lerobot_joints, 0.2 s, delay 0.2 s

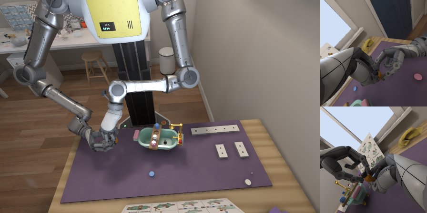R joints 20 43 -76 92 58 30 66, 497 -73 106, 0 100 -9, 100 0 0, 17, tips 16 33 134, 26 66 135, 7 66 135, -11 46 60. L joints 31 18 -69 108 4 -78 57, 497 -64 142, 0 0 -100, -90 44 1, 16, tips 15 -32 135, 26 -65 135, 7 -65 135, -11 -43 72. Torso joints 895. Base. Camera 947 163 780, -69 1 -72, 6 100 -5
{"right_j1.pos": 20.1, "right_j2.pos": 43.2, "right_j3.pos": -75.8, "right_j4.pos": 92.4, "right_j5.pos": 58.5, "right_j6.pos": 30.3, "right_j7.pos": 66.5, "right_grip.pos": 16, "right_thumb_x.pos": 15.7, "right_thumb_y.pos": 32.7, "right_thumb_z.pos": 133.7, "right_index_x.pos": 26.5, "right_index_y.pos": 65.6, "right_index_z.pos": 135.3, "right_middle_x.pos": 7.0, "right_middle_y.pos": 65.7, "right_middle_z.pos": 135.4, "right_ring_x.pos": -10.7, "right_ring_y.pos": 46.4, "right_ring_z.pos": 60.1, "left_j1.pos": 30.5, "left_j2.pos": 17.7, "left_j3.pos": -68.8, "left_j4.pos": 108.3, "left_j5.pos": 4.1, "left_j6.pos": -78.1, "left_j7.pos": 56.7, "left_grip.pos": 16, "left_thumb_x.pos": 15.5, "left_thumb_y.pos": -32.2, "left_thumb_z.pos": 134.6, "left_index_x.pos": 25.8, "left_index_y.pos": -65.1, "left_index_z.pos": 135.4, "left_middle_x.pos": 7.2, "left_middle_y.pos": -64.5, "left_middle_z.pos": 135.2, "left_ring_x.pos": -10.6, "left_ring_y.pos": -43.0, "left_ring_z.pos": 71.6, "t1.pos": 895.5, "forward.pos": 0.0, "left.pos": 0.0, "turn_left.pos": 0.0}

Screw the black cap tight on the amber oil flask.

{"right_j1.pos": 20.1, "right_j2.pos": 43.2, "right_j3.pos": -75.8, "right_j4.pos": 92.4, "right_j5.pos": 58.5, "right_j6.pos": 30.3, "right_j7.pos": 66.5, "right_grip.pos": 2, "right_thumb_x.pos": 14.7, "right_thumb_y.pos": 61.7, "right_thumb_z.pos": 122.7, "right_index_x.pos": 23.2, "right_index_y.pos": 51.4, "right_index_z.pos": 130.2, "right_middle_x.pos": 6.0, "right_middle_y.pos": 51.6, "right_middle_z.pos": 129.1, "right_ring_x.pos": -10.7, "right_ring_y.pos": 46.0, "right_ring_z.pos": 60.2, "left_j1.pos": 30.5, "left_j2.pos": 17.7, "left_j3.pos": -68.8, "left_j4.pos": 108.3, "left_j5.pos": 4.1, "left_j6.pos": -78.1, "left_j7.pos": 56.7, "left_grip.pos": 0, "left_thumb_x.pos": 15.8, "left_thumb_y.pos": -35.7, "left_thumb_z.pos": 134.3, "left_index_x.pos": 25.9, "left_index_y.pos": -58.7, "left_index_z.pos": 135.5, "left_middle_x.pos": 7.2, "left_middle_y.pos": -58.0, "left_middle_z.pos": 135.2, "left_ring_x.pos": -10.6, "left_ring_y.pos": -43.0, "left_ring_z.pos": 71.6, "t1.pos": 895.5, "forward.pos": 0.1, "left.pos": 0.0, "turn_left.pos": 0.0}
